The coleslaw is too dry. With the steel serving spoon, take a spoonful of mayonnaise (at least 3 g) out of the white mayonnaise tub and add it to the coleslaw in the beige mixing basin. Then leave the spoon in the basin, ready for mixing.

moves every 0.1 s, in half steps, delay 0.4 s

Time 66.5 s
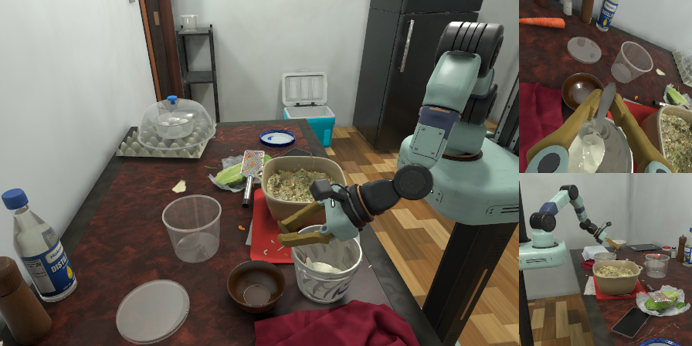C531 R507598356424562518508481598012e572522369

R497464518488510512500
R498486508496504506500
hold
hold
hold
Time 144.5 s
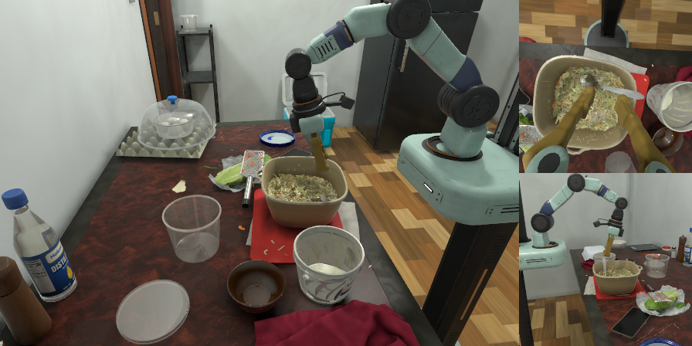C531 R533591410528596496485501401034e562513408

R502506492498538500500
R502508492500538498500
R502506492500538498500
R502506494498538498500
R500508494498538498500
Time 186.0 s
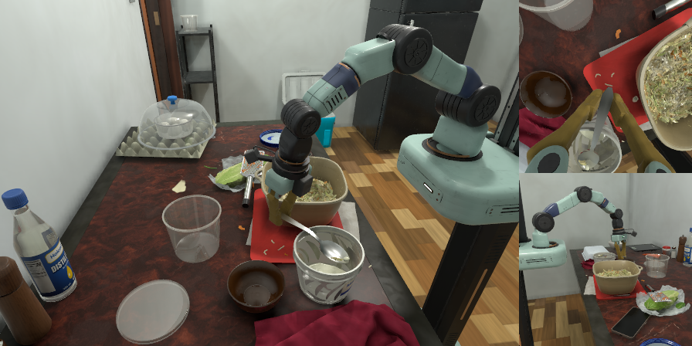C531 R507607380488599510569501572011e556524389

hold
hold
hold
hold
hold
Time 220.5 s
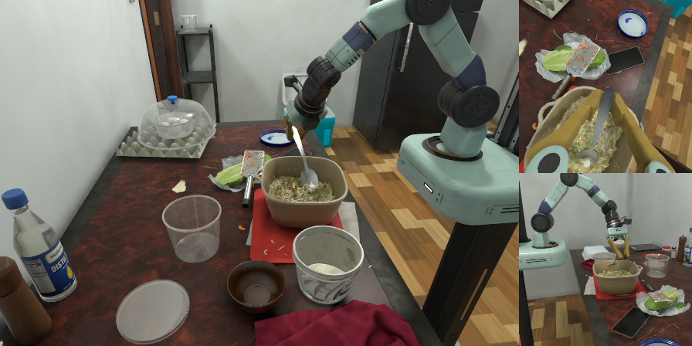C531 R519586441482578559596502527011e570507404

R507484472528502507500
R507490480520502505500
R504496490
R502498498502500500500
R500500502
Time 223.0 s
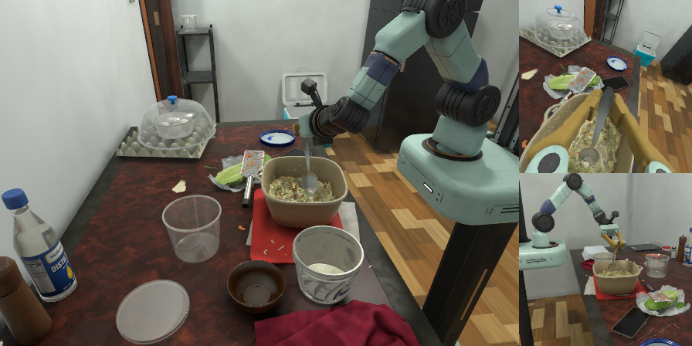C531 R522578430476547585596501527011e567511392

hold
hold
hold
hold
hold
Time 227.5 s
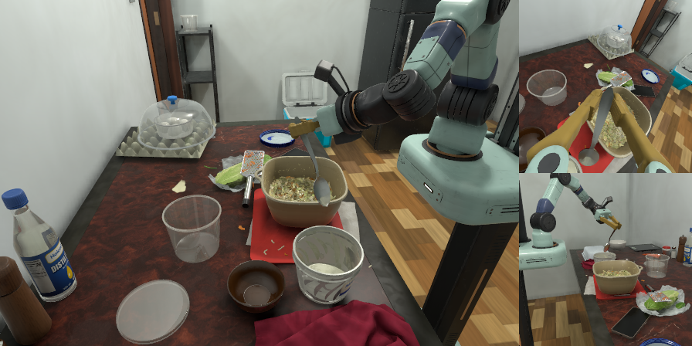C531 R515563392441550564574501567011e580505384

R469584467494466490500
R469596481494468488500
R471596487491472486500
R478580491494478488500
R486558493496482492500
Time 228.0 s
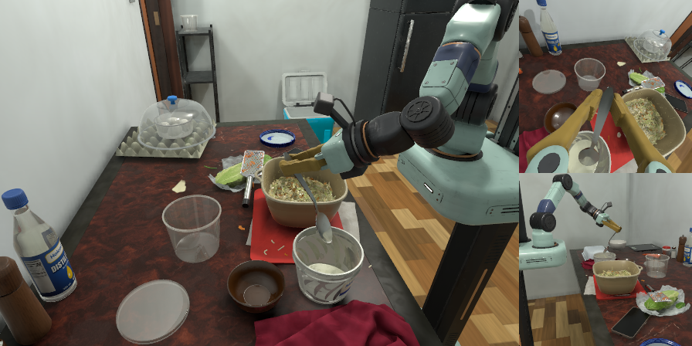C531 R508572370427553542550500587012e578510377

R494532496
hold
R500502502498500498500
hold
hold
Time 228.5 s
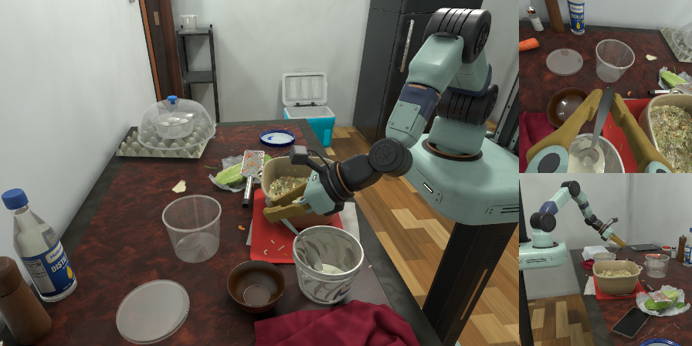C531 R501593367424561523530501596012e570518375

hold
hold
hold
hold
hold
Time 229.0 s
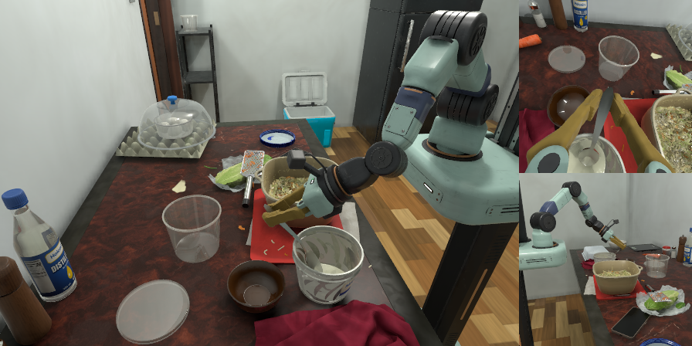C531 R501595367425562521528502596011e569518376

hold
hold
hold
hold
R502500502500500502500
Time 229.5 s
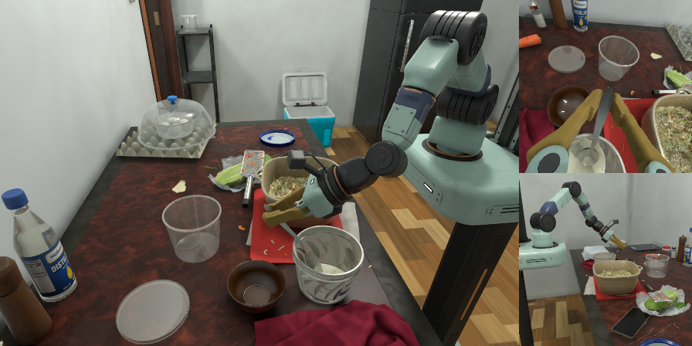C531 R501595367425562521528502596011e569518376

R508492506494502512500
R516486507487502525500
R522484509483502531500
R524486509483502533500
R522490511483504533500
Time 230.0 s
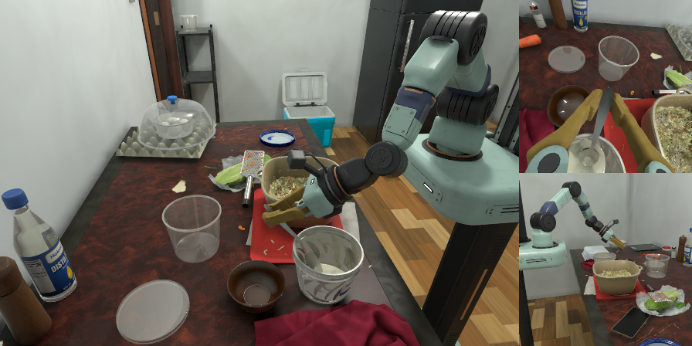C531 R501595367424562521528502596011e569518375

R522494509483504531500
R524496509483504531500
R522500509485502531500
R512514506491502518500
R500526500494500504500
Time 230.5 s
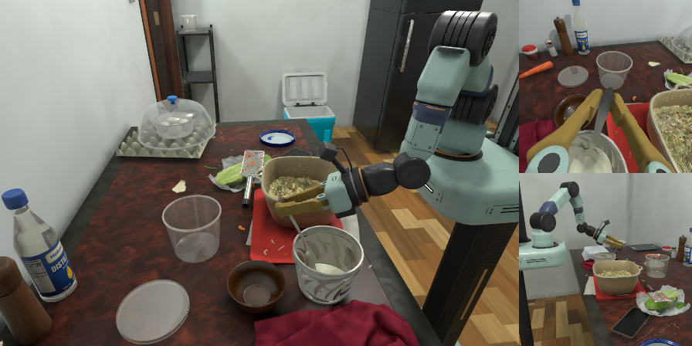C531 R507591369409540515526525593011e571520371

R490528494490492490500
R488524490485484481500
R494520488485480475500
R497520486489480474500
R501518484495480476500
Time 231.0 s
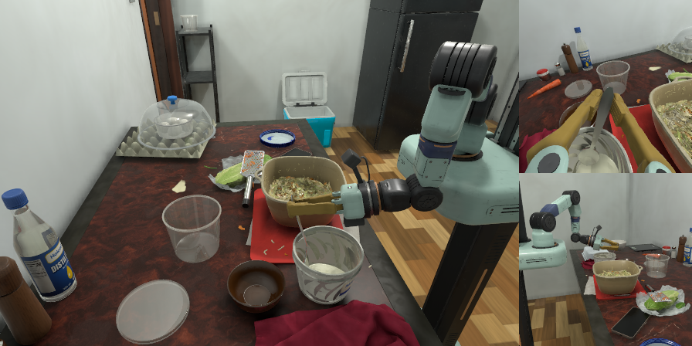C531 R511593370404525513522537590012e570528366

R504518488499478478500
R508516494501476478500
R510510500505480482500
R506484508504494496500
R503462516502508510500
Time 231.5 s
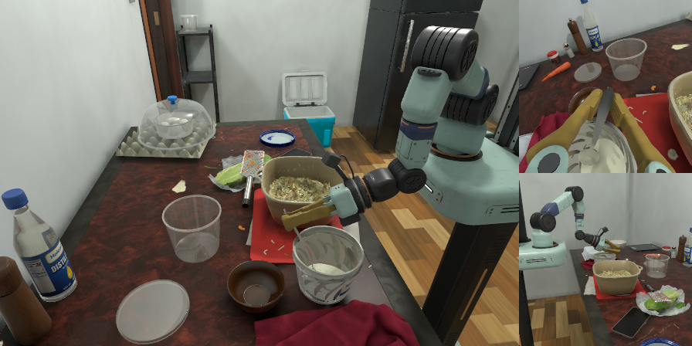C531 R509599367411544494516543589012e566522374

R503462522501520520500
R505476524501526524500
R507486522501528528500
R509492520501528528500
R509504514501524522500
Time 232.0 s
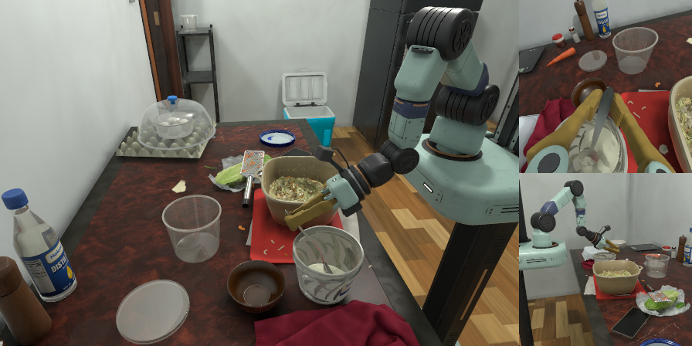C531 R511598368416552487510540591012e567516380

R504516508500514512500
R496518496498500498500
R487516486493486486500
R487512482495480482500
R491510482497478482500
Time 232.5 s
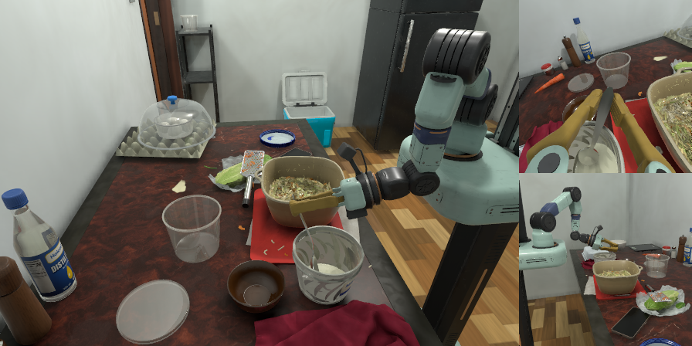C531 R513594373406532508522543588012e569525369

R495510484501478482500
R497512486503478480500
R500510490505478482500
R502506492507478484500
R500492490512484492500
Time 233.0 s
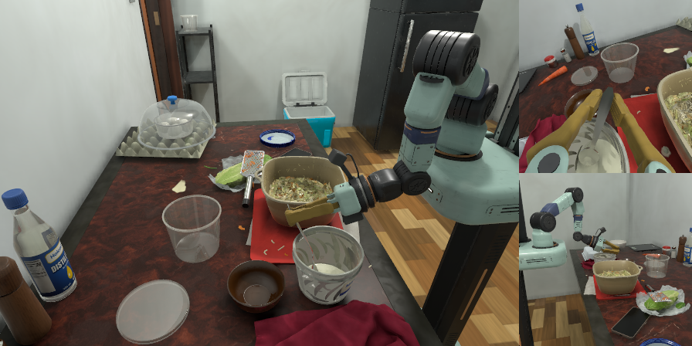C531 R510598370409540498517543588012e566524373

R496476488516492499500
R493470486518496503500
R493470486520496505500
R493478482524494507500
R493486478528494507500
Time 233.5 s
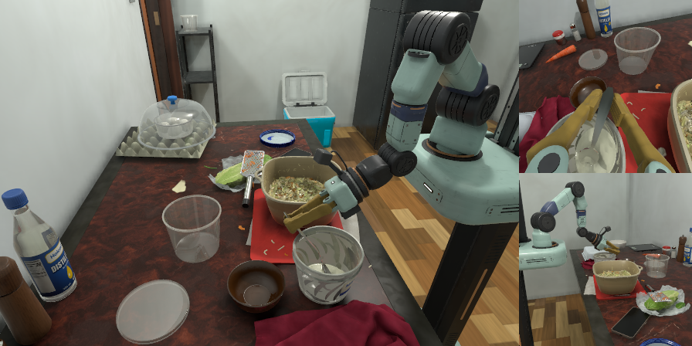C531 R510600367417554485506536593012e566518380

R495492474532494507500
R497494474532492507500
R497496474530492507500
R497500474530492507500
R499502474532492507500
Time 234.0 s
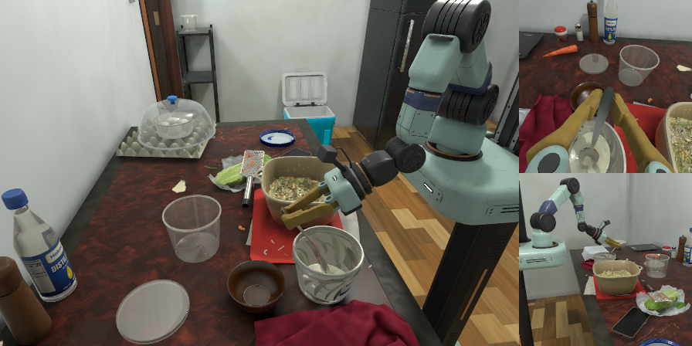C531 R508593362415552492500515599012e571514378

R499506474532492507500
R499518476530494507500
R499528480526494505500
R500524492516500497500
R498516504504506488500
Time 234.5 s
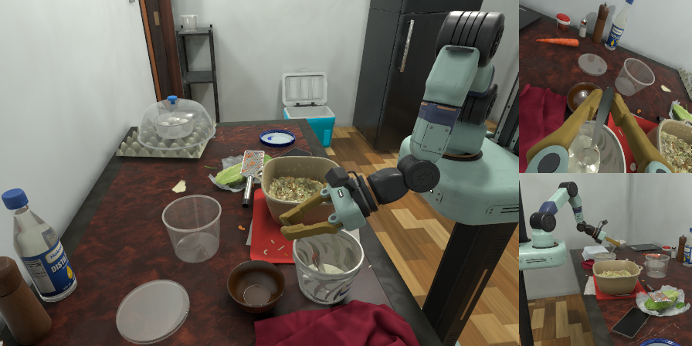C531 R507593355412548502494485599012e573518371

R498510512497510484500
R500508512495512486500
R502508510494512488500
R502508508492512488500
R504506506492512488500
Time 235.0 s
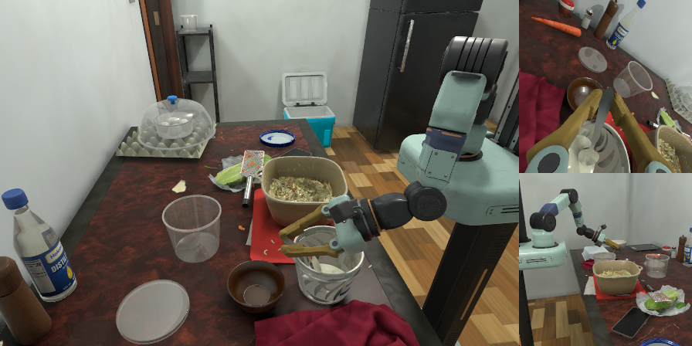C531 R507598352413548510492467594012e573525366

R504502502492512490500
R498484498496504498500
R494464498502496508500
R494468498505490516500
R496480498507486520500
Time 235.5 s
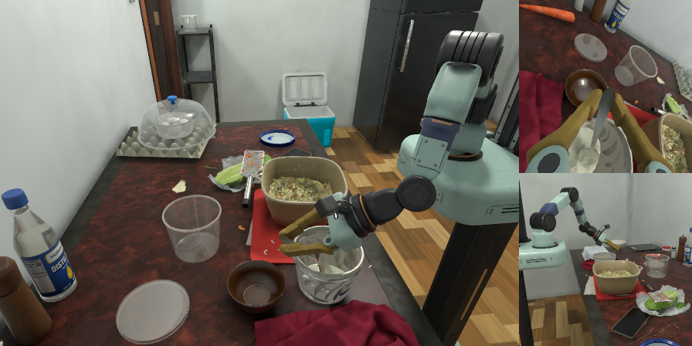C531 R507600354420558515499473596012e572524367

R498490498507484520500
R500494498507486520500
R500506498505488516500
R500516502502492510500
R498520506502500496500
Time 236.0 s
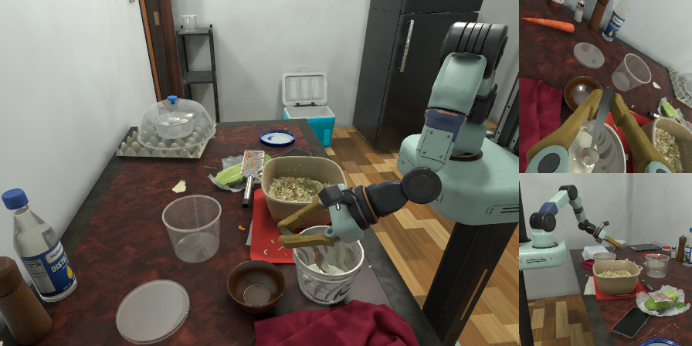C531 R507595354415552513497472596012e573521368

R498518510503508484500
R500516512501512480500
R504514510499512480500
R506514508497512480500
R508514506495512482500
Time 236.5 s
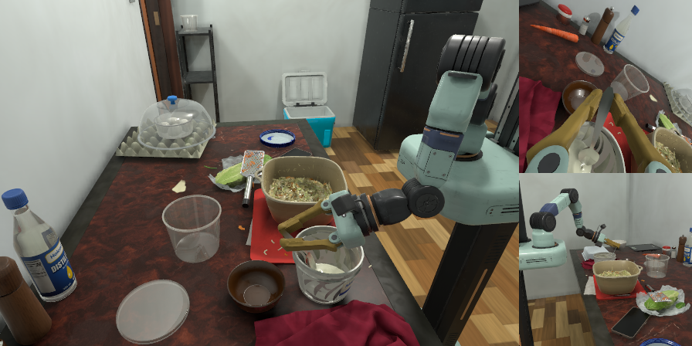C531 R506597354410543507492468594012e572525366

R510512500491512484500
R508506498489512486500
R494482504486510493500
R480462511482510499500
R475466521478510503500
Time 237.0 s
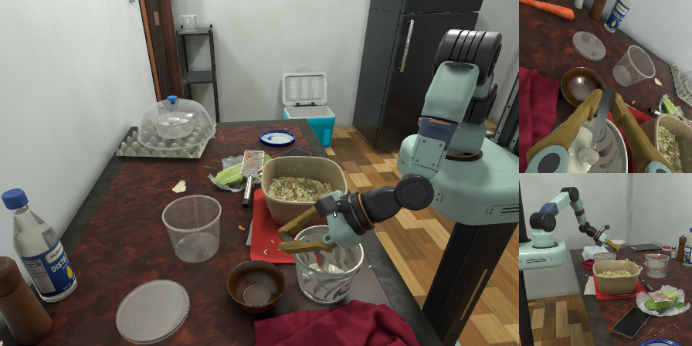C531 R507601356420558516497470595012e572523368

R473484525474512505500
R475496527472512505500
R479498525474512505500
R487498517484508503500
R496500506494502500500
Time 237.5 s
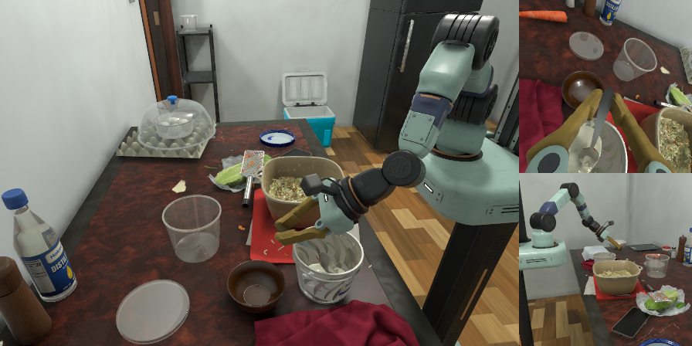C531 R505596358425565514505485599012e571518373

hold
hold
hold
hold
hold
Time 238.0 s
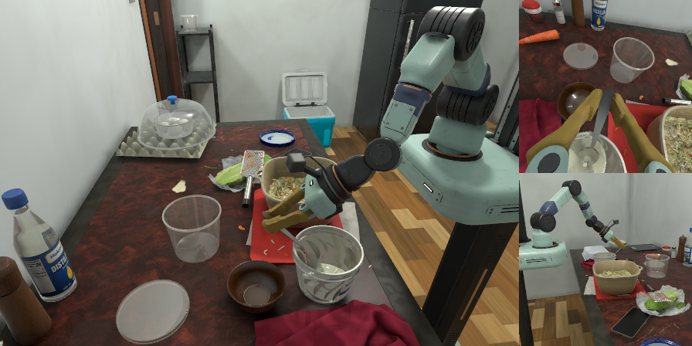C531 R501596363424564508513503599012e569517377

hold
hold
hold
hold
hold
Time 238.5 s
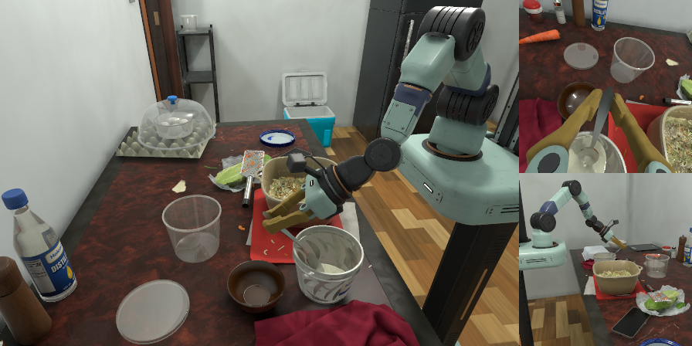C531 R501596363424564508513503599012e569517377

hold
hold
hold
R502502492500492502500
R501506484500482504500
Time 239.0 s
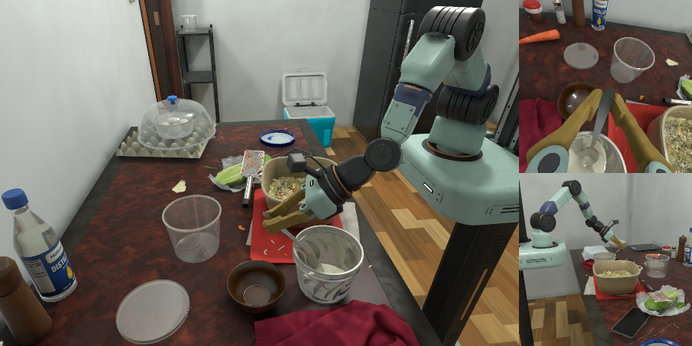C531 R501596363424564508513503599012e569517377

R503508482498478504500
R505508482498478504500
R510512488
R510516496
R496516500500498492500
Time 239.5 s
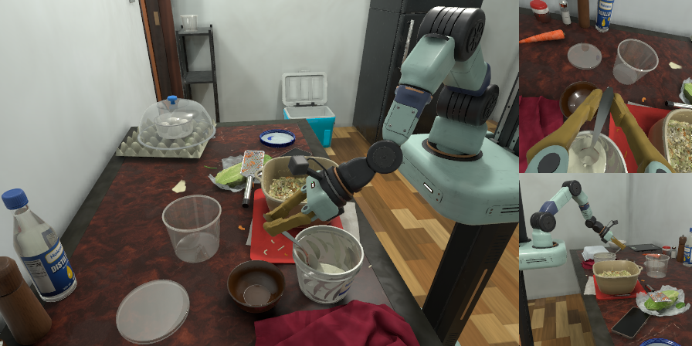C531 R501596361423563504507503600012e569517377

R480516503501500482500
R472516505501502474500
R470518503501500472500
R474518499499498474500
R480514499499500478500
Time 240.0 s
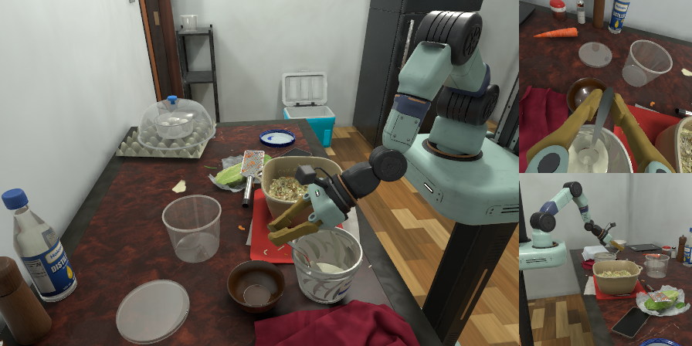C531 R502600358423563496497503600012e567518377

R486512497499500482500
R496514496499498482500
R508514498499498482500
R516514501499500482500
R518514501499500482500
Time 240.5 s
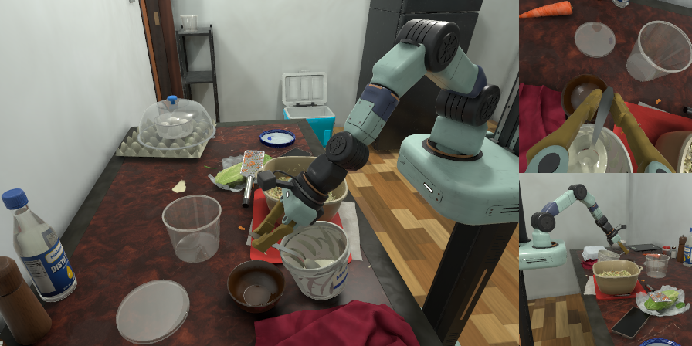C531 R495604359440580496499504600012e562522380

R518512499499500484500
R516510499499500486500
R506506500499500486500
R494502502501500482500
R488502500501500480500
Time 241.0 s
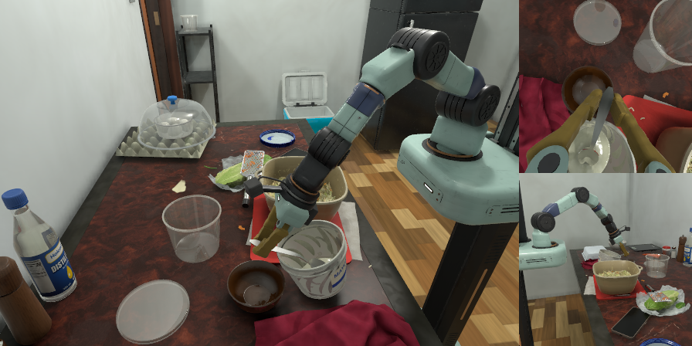C531 R497608359453588495499505600012e559525381

R488502500499500478500
R494500500499498482500
R500496500500498490500
R508494500500500494500
R512494500
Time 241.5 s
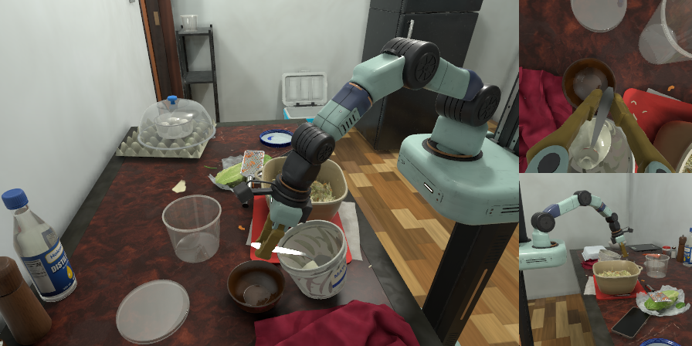C531 R497609359467594496500505600012e556529382

R512496500500500496500
R512498502500502496500
R506498510500510494500
R501496518500518490500
R501494526500524490500
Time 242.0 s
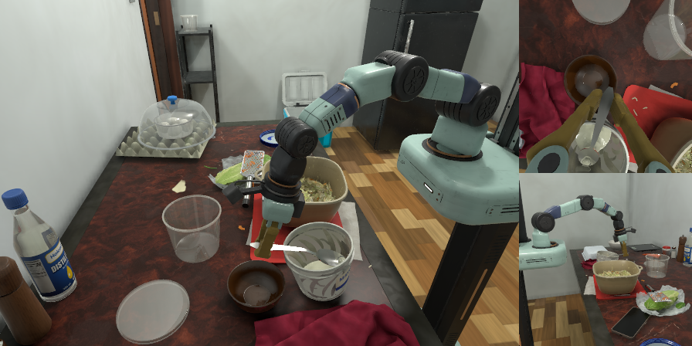C531 R498608359477597495500505600012e554533382

R503494528498526492500
R509494528498528492500
R511494526500528492500
R509494518500518496500
R504498506500506498500
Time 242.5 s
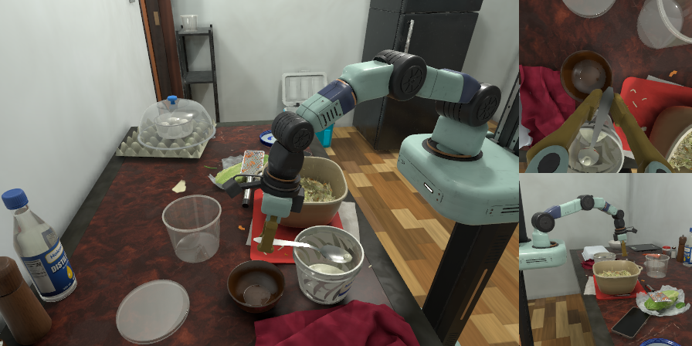C531 R499607363483599497514506599012e554533384

hold
hold
hold
hold
hold
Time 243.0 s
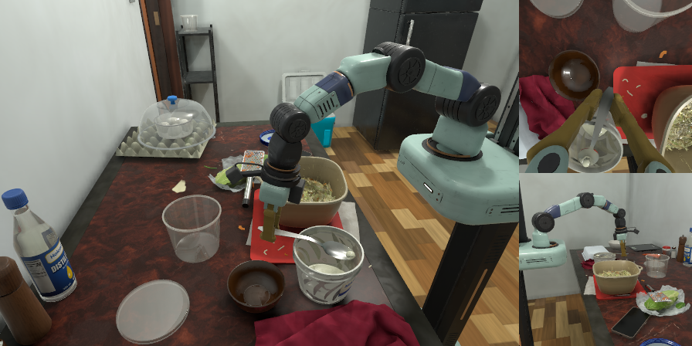C531 R501606367487599498530506595012e554531386

hold
hold
hold
hold
R493488516498508500500
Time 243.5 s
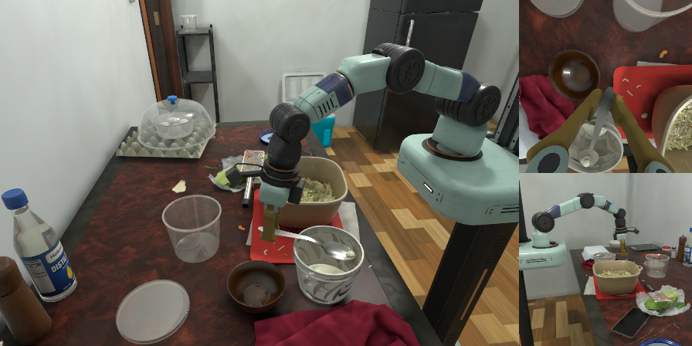C531 R501606367487599498530506595012e554531386

R485478533498518502500
R482470547496528502500
R482470555496534502500
R488474560498536502500
R498482562500536502500
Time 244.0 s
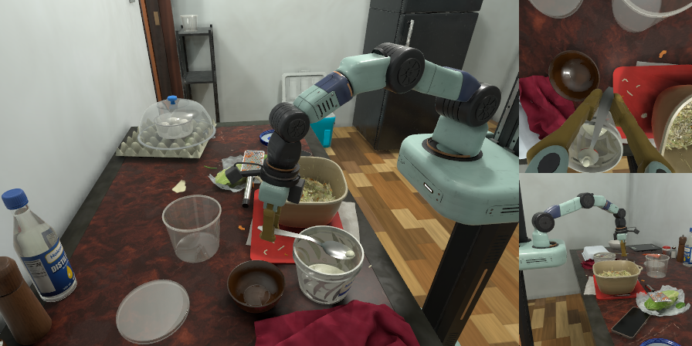C531 R501605368487599498532506595012e554531386

R507488566502536502500
R513490572502536500500
R519492583502534500500
R524494593502532500500
R528496597502530500500
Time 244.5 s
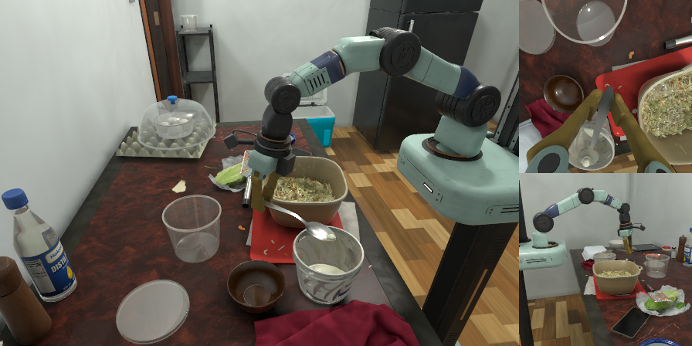C531 R497599382484599499558510581012e554525394

R530496599504526500500
R532496599504522500500
R532498599504522500500
R532498599504522498500
R532498599504522498500
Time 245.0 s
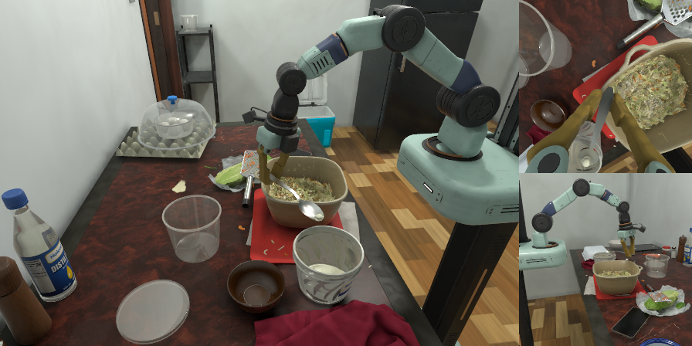C531 R503597405483599504580511559012e559517403

R534500599506522500500
R536504593508522502500
R529508567510520502500
R519510537510516502500
R509508516
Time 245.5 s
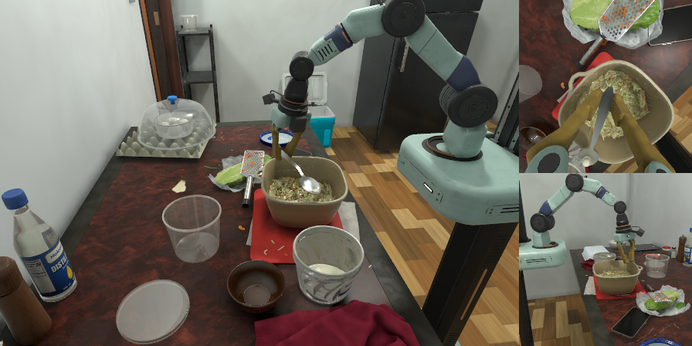C531 R511596431485598509590510541012e564513414

R502502504502502500500
hold
R500500500
R500500500500500500500
hold
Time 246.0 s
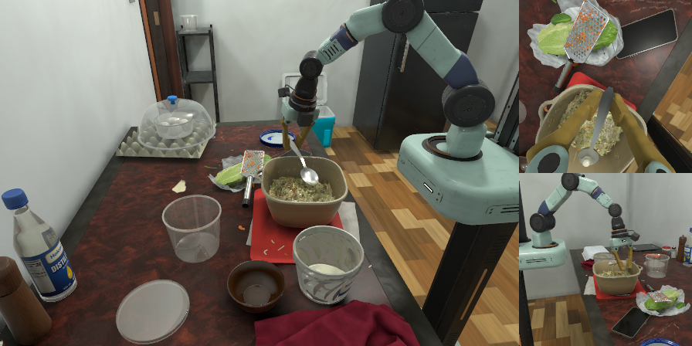C531 R518598446485597518596510528012e566512419

hold
hold
hold
R500492498508500502500
R500482496518500505500
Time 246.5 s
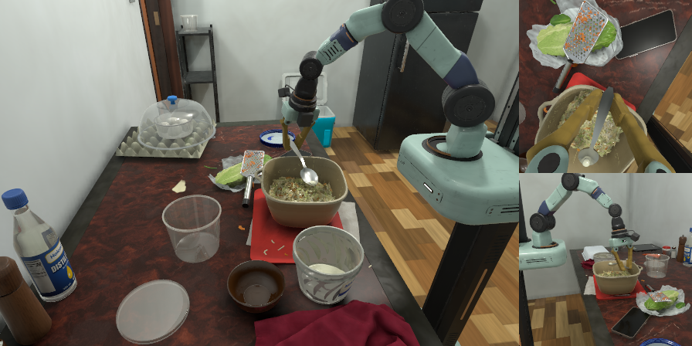C531 R518598446485597518596510527012e566512419

R504472494526500507500
R506466490530500507500
R503466486532502507500
R503468484534502507500
R505470482534500509500
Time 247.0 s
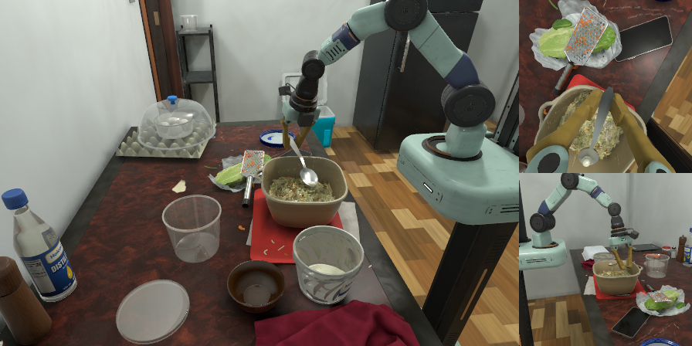C531 R518596446483596524596510528012e567511417

R505470480532500509500
R505470478532500509500
R505472476532500509500
R507476474534500509500
R507478472534502509500
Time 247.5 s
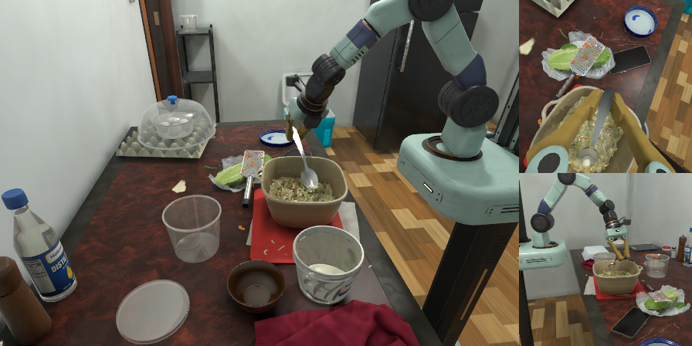C531 R519587442477582552595507531012e571506407

R507480468532502509500
R509482468530500509500
R507488474526500507500
R505492482520500505500
R504496490
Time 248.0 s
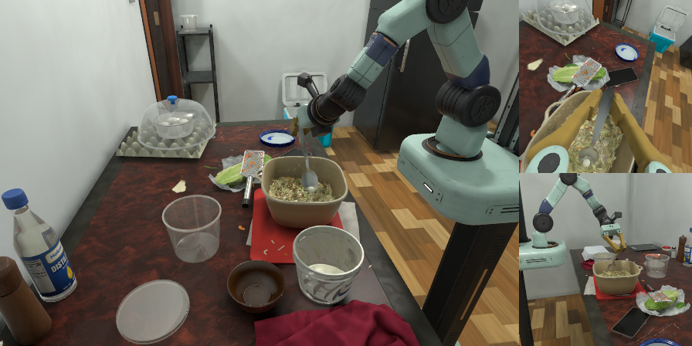C531 R521579434471558576594505532012e570507396

hold
hold
hold
hold
hold
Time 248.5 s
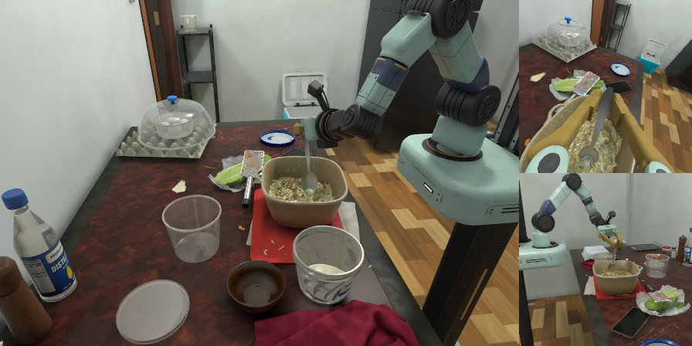C531 R522577428468541585594503534012e568511390

hold
hold
hold
hold
hold
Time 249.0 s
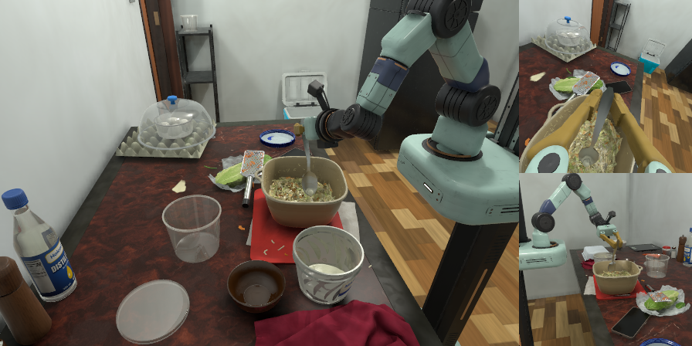C531 R522577428468542585594503533012e568511390

hold
hold
hold
hold
hold
